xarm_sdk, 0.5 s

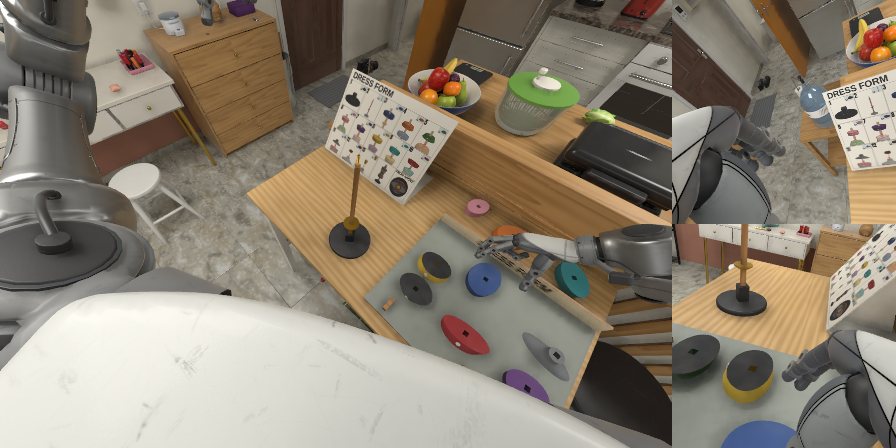R 439 -324 104, -35 22 -91, 54 84 0, 104, tips 9 -9 133, 25 111 135, 7 112 135, -10 43 72. L 570 361 524, 0 0 -100, -100 0 0, 104, tips 9 10 133, 25 -112 135, 7 -113 135, -11 -113 131. Base. Camera 120 21 662, 49 16 -86, 31 -95 0
right.set_servo_cartesian([439.4, -323.7, 104.4, 179.9, -24.4, 147.4])
right.set_gripper_position(850)
right.move_thumb(8.9, -8.9, 133.4)
right.move_index(24.7, 111.0, 135.1)
right.move_middle(6.6, 111.5, 135.3)
right.move_ring(-10.4, 43.5, 71.5)
left.set_servo_cartesian([569.9, 360.7, 524.4, 179.9, 0.0, -90.0])
left.set_gripper_position(850)
left.move_thumb(8.8, 9.9, 133.1)
left.move_index(24.9, -112.5, 134.8)
left.move_middle(6.5, -112.6, 135.3)
left.move_ring(-11.3, -113.2, 131.3)
base.move(0.0, 0.0, 0.0)

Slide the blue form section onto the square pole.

right.set_servo_cartesian([439.5, -322.4, 88.4, 179.9, -24.2, 146.8])
right.set_gripper_position(811)
right.move_thumb(8.9, -6.9, 133.4)
right.move_index(25.7, 108.1, 135.1)
right.move_middle(6.6, 108.5, 135.3)
right.move_ring(-10.4, 43.5, 71.6)
left.set_servo_cartesian([569.6, 360.7, 524.6, 179.9, 0.0, -90.0])
